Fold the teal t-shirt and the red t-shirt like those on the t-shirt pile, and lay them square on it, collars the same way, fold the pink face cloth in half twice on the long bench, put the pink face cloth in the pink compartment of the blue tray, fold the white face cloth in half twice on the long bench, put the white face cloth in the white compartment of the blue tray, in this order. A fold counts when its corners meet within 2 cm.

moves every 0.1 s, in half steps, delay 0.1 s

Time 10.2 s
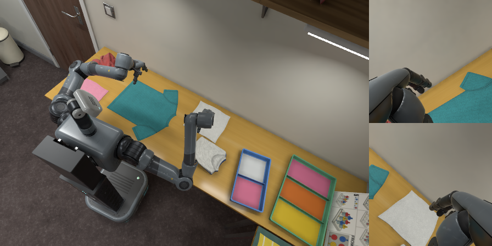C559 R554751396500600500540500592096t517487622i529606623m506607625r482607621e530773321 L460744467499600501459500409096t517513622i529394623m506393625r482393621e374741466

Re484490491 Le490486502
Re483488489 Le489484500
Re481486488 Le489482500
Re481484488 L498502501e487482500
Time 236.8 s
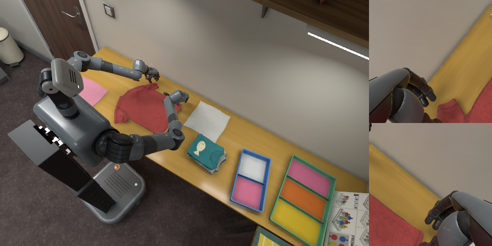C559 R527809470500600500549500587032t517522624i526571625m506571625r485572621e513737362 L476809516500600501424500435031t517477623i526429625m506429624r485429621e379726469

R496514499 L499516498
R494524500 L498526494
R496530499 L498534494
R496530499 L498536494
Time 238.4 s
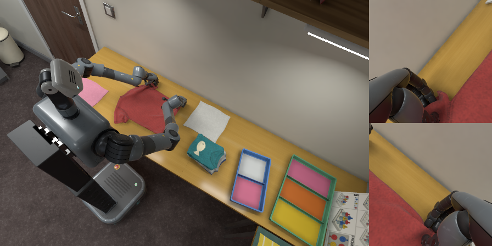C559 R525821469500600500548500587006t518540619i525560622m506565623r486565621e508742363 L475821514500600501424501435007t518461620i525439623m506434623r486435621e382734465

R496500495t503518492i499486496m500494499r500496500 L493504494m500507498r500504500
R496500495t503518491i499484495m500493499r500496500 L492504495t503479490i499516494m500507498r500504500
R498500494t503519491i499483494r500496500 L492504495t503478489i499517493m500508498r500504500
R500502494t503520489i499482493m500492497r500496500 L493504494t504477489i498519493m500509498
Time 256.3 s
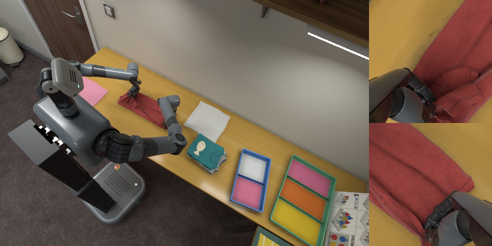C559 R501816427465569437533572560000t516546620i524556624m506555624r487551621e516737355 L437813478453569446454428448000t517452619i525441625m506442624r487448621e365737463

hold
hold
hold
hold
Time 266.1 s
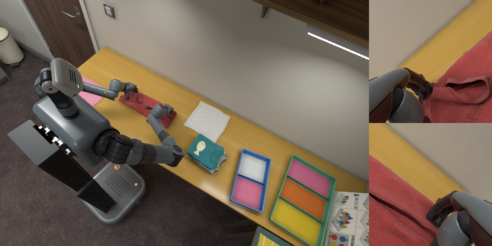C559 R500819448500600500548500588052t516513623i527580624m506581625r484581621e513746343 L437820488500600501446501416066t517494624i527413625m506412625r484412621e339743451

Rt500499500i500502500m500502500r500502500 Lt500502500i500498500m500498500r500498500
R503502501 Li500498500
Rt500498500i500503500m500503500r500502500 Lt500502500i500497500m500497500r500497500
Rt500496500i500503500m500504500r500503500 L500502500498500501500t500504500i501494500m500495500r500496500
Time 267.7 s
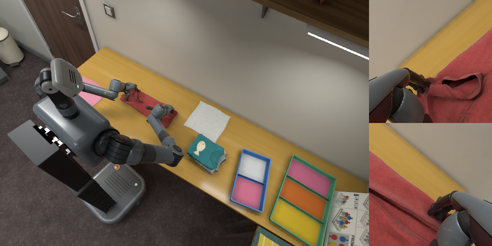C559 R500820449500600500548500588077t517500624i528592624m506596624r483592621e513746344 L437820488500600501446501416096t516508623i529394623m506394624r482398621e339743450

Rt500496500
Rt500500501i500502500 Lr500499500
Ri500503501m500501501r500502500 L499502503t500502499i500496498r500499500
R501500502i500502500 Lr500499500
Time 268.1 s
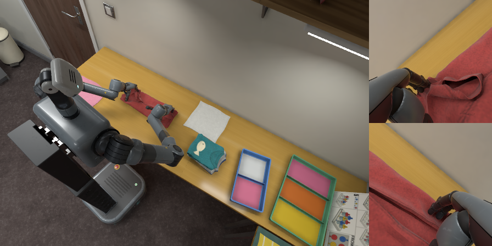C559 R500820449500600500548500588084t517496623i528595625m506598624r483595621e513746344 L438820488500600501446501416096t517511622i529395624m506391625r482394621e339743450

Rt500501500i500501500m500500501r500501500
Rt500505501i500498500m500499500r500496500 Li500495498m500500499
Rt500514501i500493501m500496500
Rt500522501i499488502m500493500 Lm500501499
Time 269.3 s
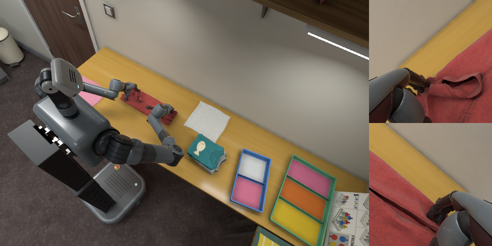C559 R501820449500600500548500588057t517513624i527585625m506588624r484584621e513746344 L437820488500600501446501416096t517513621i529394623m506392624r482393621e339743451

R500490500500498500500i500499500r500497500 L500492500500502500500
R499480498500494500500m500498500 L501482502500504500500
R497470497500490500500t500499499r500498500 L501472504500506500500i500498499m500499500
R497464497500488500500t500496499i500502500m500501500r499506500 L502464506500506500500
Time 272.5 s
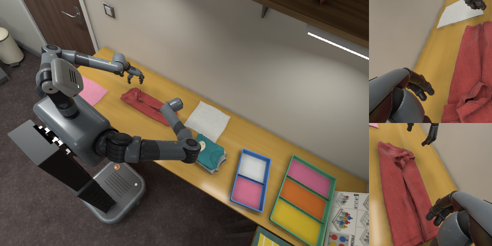C559 R508796437502599487485513598049t517514624i527580625m506580625r484580621e529714337 L446796497490599497405490469061t517492624i527415625m506414625r484415621e345717466

R487514528513534500500m500499500 L530518442505466490500
R485516529513534500500 L529518445505466490500r500499500e504554482
R488520530512534498500i500499500m500499500 L528522447505466492500
R489524528512534498500 L527524452506466493500t500501500i500499500
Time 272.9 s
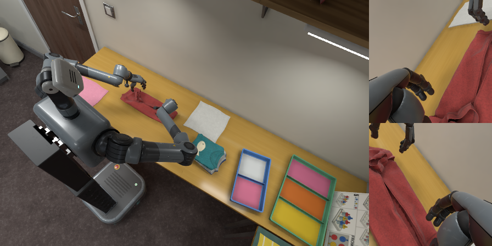C559 R505799444499600496509504600048t517515624i526579625m506579625r485579621e526725338 L452800485497600499415497447062t517493624i527414625m506414624r484414621e345728463

R489526523509532497500 L523524458504466494500
R492526518508530497500r500499500 L519526465504468494500
R496528512506526498500t500501500 L515528477503472497500
R496530508504522499500e479530512 L509532488502476499500
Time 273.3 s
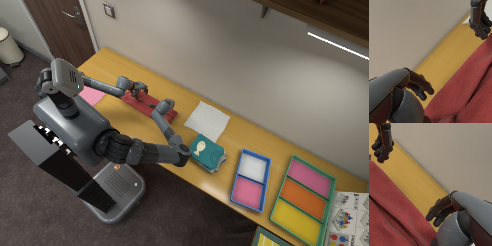C559 R503805449501600502533497595047t517515624i526578625m506578625r485579621e520736340 L457805476502600502431503428063t517493624i527413625m506414624r484413621e349741457

R498534505502518499500 L505534496502480499500
R501536502499514498500 L502538499500484500500
R501536497499510498500 L498538501500488500500
R501534497500506500500 L498532501500492500500
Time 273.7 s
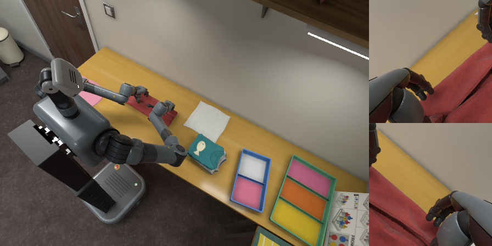C559 R502812450502600503546496589046t517515624i526578625m506578625r485578621e516742342 L459812475502600503443504418063t517493624i527413625m506414624r484413621e354748453

R500528500 L500526500
R500524500500502500500 L502522499
R500518500 L500518500
R499516498 L499514498
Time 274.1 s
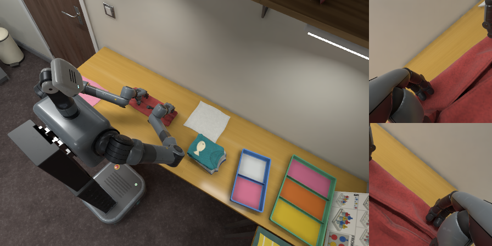C559 R503818450502600503549496587046t517516624i526578625m506578625r485578621e513746343 L459819475501600503446504416063t517493624i527413625m506414624r484413621e355751451

R502512499 L498510501
R500508500t500499500 L500508500t500501500m500499500r500499500e503498503
hold
Rt500497500i500502500m500502500r500502499 L498508501t500503500i500498500m500497500r500498500
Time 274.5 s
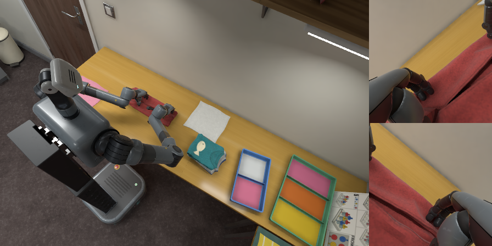C559 R502820450502600504549496587046t517516623i526578625m506578625r485578621e512747343 L459820475502600503446504416063t516493624i527413625m506413624r484413621e356751451

R499506498 Lt501504500r500498500
Rt501496500i500503500m500503500r500503500 Lt501505500i500497500r500498500
Rt501492500i500505500m500505500r500505500 L497506499t501508500i500495500m500496500r500495500
Rt501491500 Lt501509500m500496500
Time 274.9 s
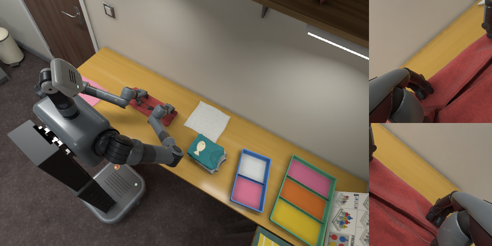C559 R502820450502600503549496587050t517514623i527581625m506581624r484581621e512747343 L459820475502600503446503416068t517495624i527411625m506411624r484411621e356751451

Rt500491500 Lt501508499
Rm500501500 Lt500506499
hold
Rt500494500i500502500m500503500r500502500 Lt500507499i500497500m500496500r500497500
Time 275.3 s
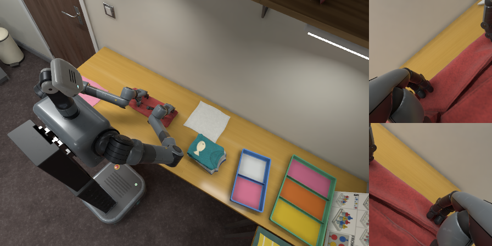C559 R502820450502600503549496587060t517507623i527584625m506584624r484584621e512747343 L459820475502600503446503416078t517502623i528407625m506407624r483407621e356751451

Rt500492500i500505500m500505500r500505500 L499506496t500508499i500495500m500495500r500495500
Rt500492500
L499504496r500498500
Rt501493500i500503500m500503500r500503500 Lt501506499i500496499m500496500r500498500
R499506496t501492499i500505500m500505500r500504500 Lt501507498i501493499m500493500r500495500
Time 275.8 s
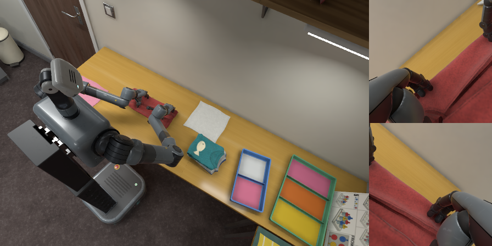C559 R502820450502600503549496587070t517502623i527588625m506588624r484589621e512747343 L459820475502600503446503416087t517507623i528403625m506403624r483402621e356751451

L497504499i501493499m500492500
Lm500494500
Rt500497500r500501500 Lm500499500
Rt500499500 Lt500501499m500501500
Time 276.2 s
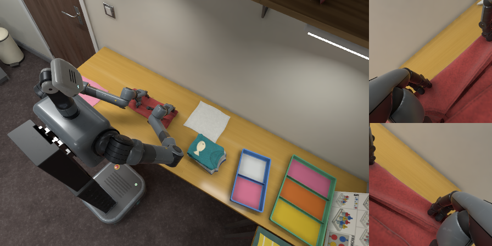C559 R502820450502600503549496587080t517496623i528593625m506593624r483593621e512747343 L458821475502600503446504416096t517512622i529396624m506396625r482398621e355751451

Rt500496500i500503500m500505500r500504500 Lt500500499r500499500
Li500497499m500498500r500497500
R501504496i500503500m500505500 L497504499
Rt500498500m500501500 Lt501498501
Rt500499500 Lt501496502
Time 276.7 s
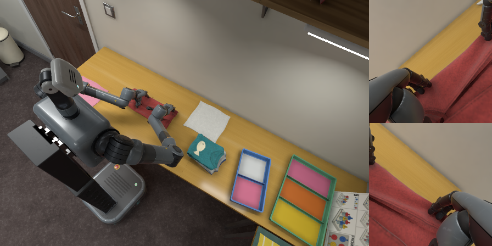C559 R502820450502600503549496587086t517494623i528596625m506597624r483596621e512747343 L458821474502600503446504416096t517511621i529394623m506395625r482395621e355751451

Rt500504501i500498500m500498500r500496500 Lt501495502m500499500
Rt500510501i500495500m500497500r500495500 Li500501500
Rt500517502i499492501m500495500 Lt500497501m500499500
Rt500516501i500493501r500497500 Lt500498500
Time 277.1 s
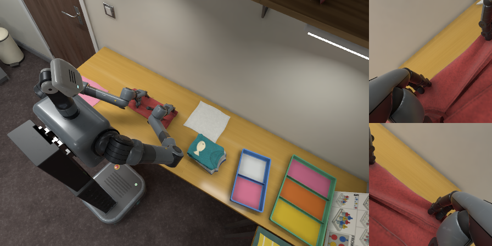C559 R502820450502600503549496587082t517496624i528594625m506596624r483593621e512747343 L458821474501600503446503416096t518509622i529393623m506395625r482395621e355751451

Rt500510500i500496500m500497500r500497500 Li500501500
Rt500503500i500500499 Li500501501
Rt500500499m500498500r500497500 Lt500497501
Rr500496500
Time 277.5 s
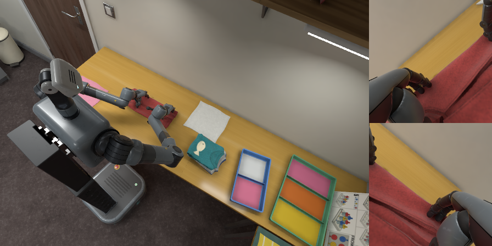C559 R502820449502600503549496587067t516506625i527588625m506592624r484589621e513747343 L458821474501600503446503416096t518508622i529395623m506394625r482395621e355751451

Rt500499499
Rt501500500i500499500m500498500r500496500
R500506500m500497500 Lt500498500m500499499
Rt500501500r500497500
Ri500499500
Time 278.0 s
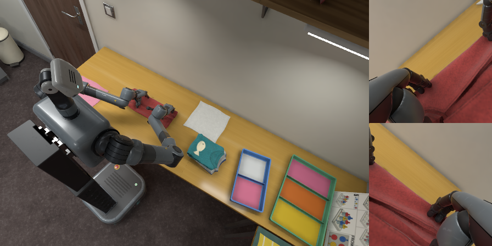C559 R502820450502600503549496587067t517505624i527588625m506589624r484584621e512747343 L458821474501600503446503416096t517508622i529395624m506394624r482395621e355751451

Lm500499500
Rm500499500
Ri500499500r500499500
hold
Rm500499500
hold
Lm500500501
hold
hold
hold
hold
hold
Lm500500499
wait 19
Lt500494502i500503501m500503500r500503500
Rt501498500i500502500m500502500r500503501 Lt500498501i500499499m500498500r500498500
Rt501494500i501507500m500507500r499511501 Lt500499501
Rt501491500i501510500m500510500r499515500 Li500497499
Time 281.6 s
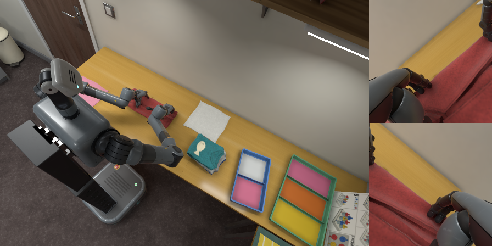C559 R502820450502600503549496587067t516505624i527588625m506589624r484584621e512747343 L458821474501600503446503416096t517508622i529396624m506395624r482394621e355751451

Rt500491500i501508500r499512499
Rt500493500 Lt500500499
Rt500495500
hold
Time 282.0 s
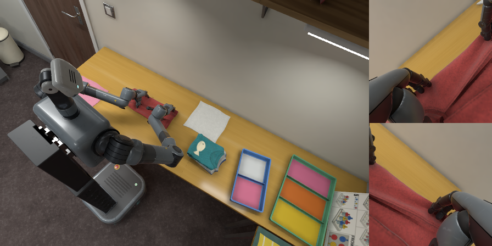C559 R502820450502600503549496587085t516496624i528597625m506598624r483597621e512747343 L458821474501600503446503416096t517509622i529394623m506393624r482393621e355751451

Rt501497499 Lt500499500
hold
Rt500501500i500498500m500498500r500496500
Rt500507502i500495501m500496501r501493500
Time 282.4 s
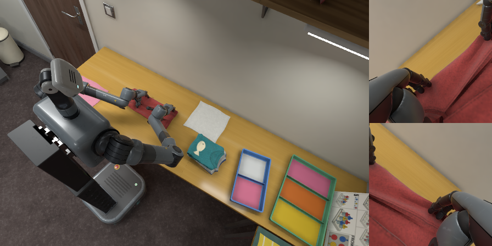C559 R502820450502600503549496587087t517494623i528597625m506598624r483598621e512747343 L458821474501600503446503416096t517509621i529394623m506393624r482393621e355751451

Rt500509502i500495501m500496500
Rt500506501i500497500m500498500
Rt501503501 Lm500498500
Rt501501500i500501500r500499500
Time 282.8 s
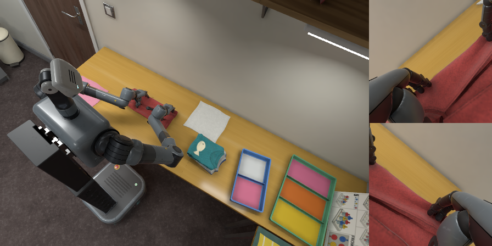C559 R502820450502600503549496587079t516498625i528592625m506594625r483591621e512747343 L458821474502600503446503416096t517509622i529394623m506393624r482393621e355751451

hold
Rt500500499i500501500r500499500 Lm500499500
Rm500501500
Ri500501500
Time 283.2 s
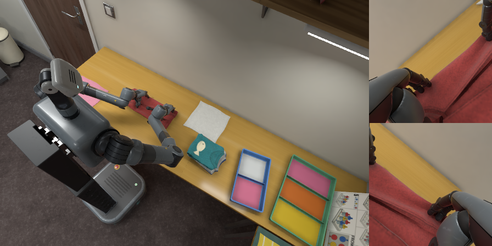C559 R502820450502600503549496587080t516497624i528593625m506594625r484590621e512747343 L458821474501600503446503416096t517509622i529393623m506392625r482393621e355751451

Rr500499500
hold
Rt501501500i500500499m500499500
Lm500500501
hold
Ri500499500m500499500r500498500 Lt501500500
Rt500502500
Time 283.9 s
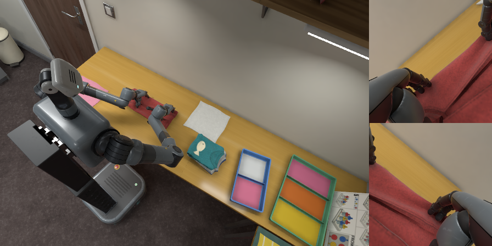C559 R502820450502600503549496587081t517496623i528593625m506594625r484588621e512747343 L458821474501600503446503416096t518509621i529393623m506393626r482393621e355751451

Lm500499499
Rm500499500
Rt500503501i500499500m500498500r500499500
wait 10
Lt500499500
hold
hold
Lt500499501m500500499
hold
hold
Lt500499500m500499500
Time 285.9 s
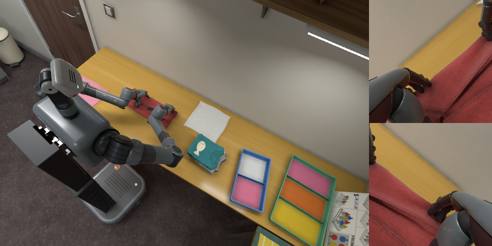C559 R502820450502600503549496587079t516496624i528592625m506592625r484587621e512747343 L458821474501600503446503416096t518509622i529394623m506393624r482393621e355751451

hold
Lm500500501
hold
hold
hold
hold
Lm500499500
hold
hold
hold
hold
hold
Lm500499499
hold
hold
hold
hold
hold
hold
hold
Lm500500501
hold
hold
hold
hold
hold
hold
Lm500499499
hold
hold
hold
hold
hold
Lm500499500
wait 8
L501488502
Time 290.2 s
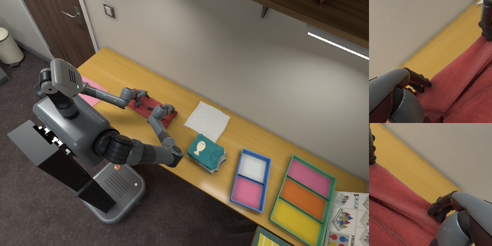C559 R502820450502600503549496587079t516496624i528592625m506592625r484587621e512747343 L458821474501600503446503416096t518509622i529394623m506393624r482393621e355751451

L501472502
L503458501t500500501
L501452502t500498502i500504501m500505500r500505500
L498456507500504500500t499503500i500501500m500502500r500501500
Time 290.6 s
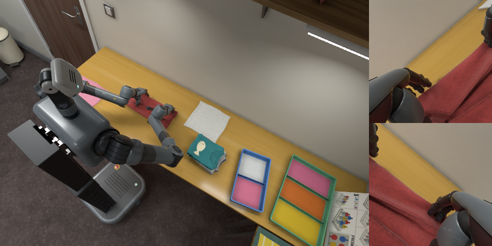C559 R502820450502600503549496587080t516496623i528592625m506592625r484587621e512747343 L458814474502600503446504416096t518508622i529394623m506392624r482393621e354750452

L491466512499508503500t499501500i500502501m500503500r500502500
L484470525495516504500e477460525
L476470534493522505500t500497501i500505501m500503500r500502500e471446530
L471470543493528505500m500504500r500504500
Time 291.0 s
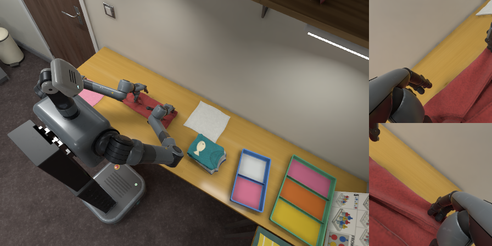C559 R502820450502600503549496587079t516496623i528592625m506592625r484587621e512747343 L455806478500600501439501421096t517509623i529396624m506396624r482396621e351744455

L469472548492532507500t500495501r500502500
L465478549493532509500t500497501m500501501r500505500
L463480550493532509500t500490502i500504501m500503501r501507500
L462482548492532507500t500499500i500502500m500503500r500501500
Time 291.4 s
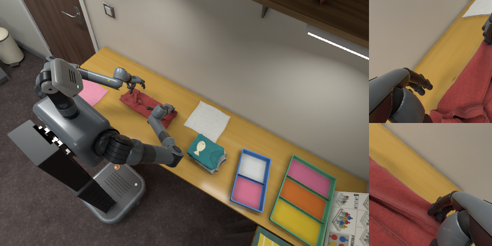C559 R502820450502600503549496587079t516496623i528592625m506592625r484587621e512747343 L448801487494600497423493437088t517505624i528400625m506399625r483401621e344731461

L462482548494532507500t500498499i500504500m500507500r500503500
L465484545495530508500m500504500r500504500
L471486543495528510500t500499499i500504500m500505500r500504500
R502504499 L478490534496520508500t500496500i500504500m500504500r500504500
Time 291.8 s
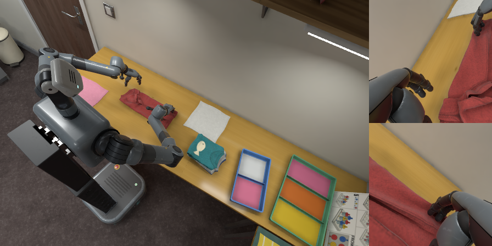C559 R502820450502600503549496587079t516496623i528592625m506592625r484587621e512747343 L440797497487599495411486457079t517501624i528405625m506405625r483406621e342719464

L487494522498514505500t500496500i500504500m500504500r500503500
L493498509t500496500i500501500m500501500
L497500503t500486500i500507500m500504499
Lt500497500i500501500m500501500r500501500
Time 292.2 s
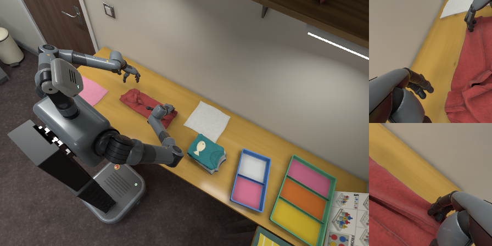C559 R502820450502600503549496587079t516496623i528592625m506592625r484587621e512747343 L437796501484599494408483465071t517496624i528409625m506409625r483409621e343716465

Lt500502500
Lt500507500
L500508494503496497500m500499500
L496520484504490492500t500504500i500498500m500498500r500498500
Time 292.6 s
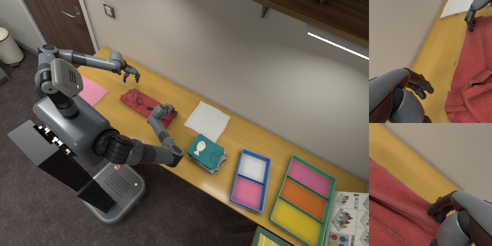C559 R502820450502600503549496587079t516496623i528592625m506592625r484587621e512747343 L437796501484599495408483465069t517496624i527410625m506410625r484410621e342716465

L488536474506482487500
L486546467508478482500t500503500i500497500m500497500r500497500
L486554462510476481500
L493556464510476481500t500502500m500498500r500498500
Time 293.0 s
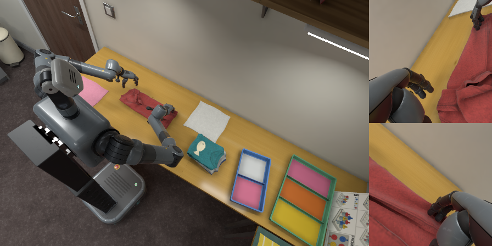C559 R502820450502600503549496587079t516496623i528592625m506592625r484587621e512747343 L435804495495600498413495452075t517499624i528408625m506407625r483407621e337720461

L497552474508480486500
L498544484505486490500
L500536494504492494500
L499532498
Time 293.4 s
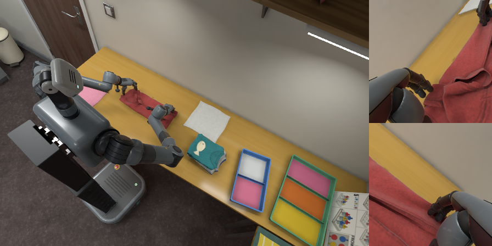C559 R502820450502600503549496587079t516496623i528592625m506592625r484587621e512747343 L435814491504600503420505441078t517501624i528407625m506406625r483406621e332733453

L502528499e507514495
L502526499
L502518499
L500512500
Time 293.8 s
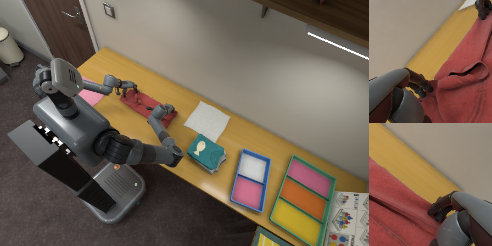C559 R502820450502600503549496587079t516496623i528592625m506592625r484587621e512747343 L435820491504600504420506440078t517501624i528407625m506406625r483406621e333737451

L500506500i500499500
hold
L498506501500498500500
L497506499498494501500t500497500i500501500m500501500r500504500
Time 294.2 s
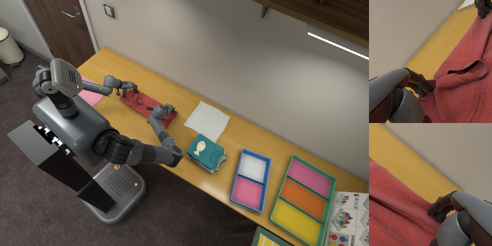C559 R502820450502600503549496587079t516496624i528592625m506592625r484587621e512747343 L435820491505600504420506440078t517501624i528406625m506406625r483406621e333738450

L495506498498490501500t500493501i500504500m500502500r500505500
L490506497501488502500t501488501i500506501m500504500
L488506496501486502500t501491501r500503500
L488506496500484500500t501495500i500502500r500502500
